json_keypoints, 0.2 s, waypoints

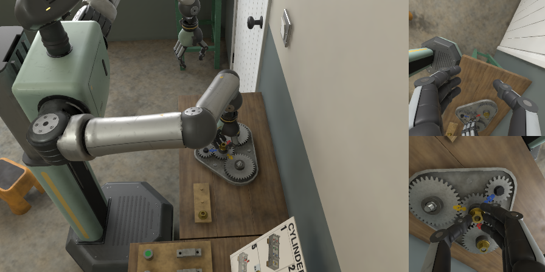R 515 3 65, -5 1 -100, -78 62 5, 17, tips 0 -17 146, 23 15 147, 0 18 147, -23 14 146. L 400 339 192, 0 0 -100, 95 31 0, 60, tips 0 40 145, 23 -38 147, 0 -38 147, -23 -38 147. Base. Camera 432 -778 1093, 1 62 -78, 100 -2 -1
{"right": {"points": [521.7, 1.7, 184.5, 529.9, -8.3, 63.8, 500.8, 14.8, 65.6], "thumb": [0.0, -17.0, 145.6], "index": [23.0, 14.7, 146.8], "middle": [0.0, 17.9, 147.3], "ring": [-23.0, 13.6, 146.3]}, "left": {"points": [400.3, 339.1, 311.7, 437.9, 351.4, 191.6, 362.1, 326.5, 191.8], "thumb": [0.0, 39.7, 144.8], "index": [23.0, -37.6, 146.6], "middle": [0.0, -37.7, 146.7], "ring": [-23.0, -38.0, 146.7]}, "base": [0.0, 0.0, 0.000]}

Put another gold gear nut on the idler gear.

{"right": {"points": [520.5, -0.2, 184.1, 520.5, -6.0, 63.8, 509.7, 13.0, 64.8], "thumb": [0.0, -14.9, 145.0], "index": [23.0, 14.2, 146.3], "middle": [0.0, 14.3, 146.3], "ring": [-23.0, 13.7, 146.3]}, "left": {"points": [400.6, 338.8, 312.4, 437.8, 351.1, 192.3, 362.9, 326.5, 192.5], "thumb": [0.0, 39.6, 145.0], "index": [23.0, -37.5, 146.2], "middle": [0.0, -37.5, 146.7], "ring": [-23.0, -38.3, 146.8]}}
